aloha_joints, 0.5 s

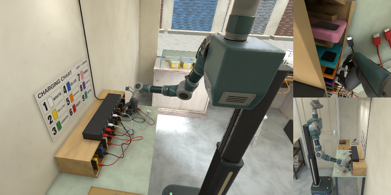R joints 10 23 9 67 70 -78 94, 525 -238 51, 47 88 -8, -10 -4 -99, 0, tips 18 38 105, 18 60 107, 6 45 62, -11 43 56, -22 42 51. Torso joints 905. Base. Camera 286 589 731, 8 -84 -54, -99 -12 3
[0.168, 0.399, 0.153, 1.169, 1.223, -1.367, 1.645, 0.00, 0.018, 0.038, 0.105, 0.018, 0.060, 0.107, 0.006, 0.045, 0.062, -0.011, 0.043, 0.056, -0.022, 0.042, 0.051, 0.905, 0.000, 0.000, 0.000]

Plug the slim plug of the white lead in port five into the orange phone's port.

[0.165, 0.396, 0.153, 1.169, 1.222, -1.365, 1.643, 0.00, 0.019, 0.040, 0.104, 0.019, 0.057, 0.106, 0.006, 0.045, 0.063, -0.011, 0.044, 0.056, -0.021, 0.041, 0.052, 0.905, 0.000, 0.000, 0.000]
